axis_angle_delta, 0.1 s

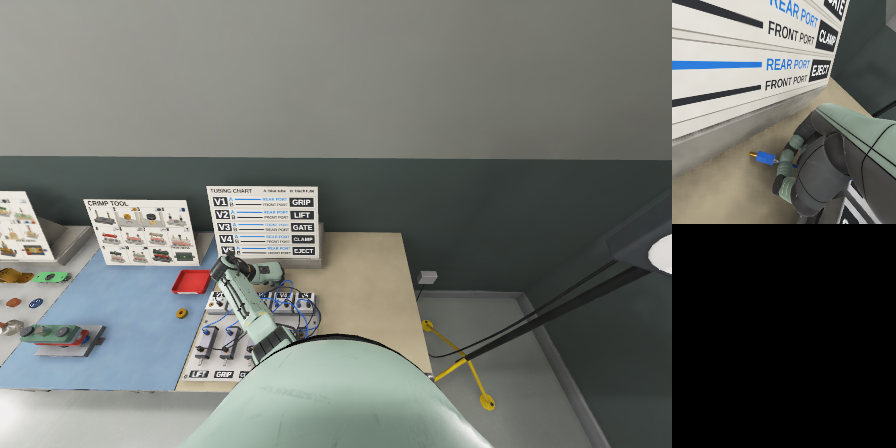R 566 262 16, 5 2 -100, 39 -92 0, 0, tips 23 48 128, 26 60 129, 8 52 84, -13 48 75. Base. Head 0 49. Camera 108 0 903, 66 0 -75, 0 -100 0

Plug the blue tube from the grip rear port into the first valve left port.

position: -0.9 0.2 2.1; gripper: 0.0; thumb: 0.3 1.6 -1.0; index: 0.3 -1.5 -1.0; middle: 0.0 0.0 -0.4; ring: 0.0 0.0 -0.3
base: 0.0 0.0 0.0
